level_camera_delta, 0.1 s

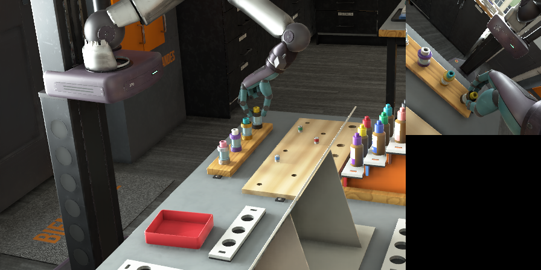R 96 668 1760, 0 100 1, -97 0 25, 21, tips 16 29 124, 24 64 125, 6 64 125, -10 43 56, -22 42 51. Base. Camera 733, -3 38 92, 100 8 0

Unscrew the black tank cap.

R499501500499425500485t501521493i499493498m500492497r500500500l500500500
